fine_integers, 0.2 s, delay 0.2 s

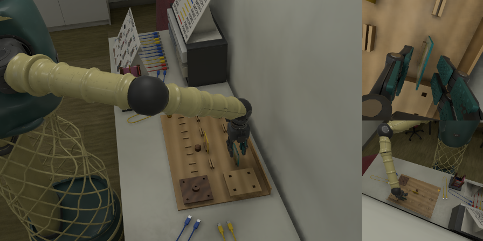R 832 -412 908, 0 0 -100, 99 -11 0, 40. Base. Camera 367 -1327 2068, 17 70 -70, 96 -29 -5
83151,-41230,90783,-23422,-20910,-47,4002,0,0,0

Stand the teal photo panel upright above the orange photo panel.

83134,-41258,90822,-23440,-20931,15,224,7,2,1
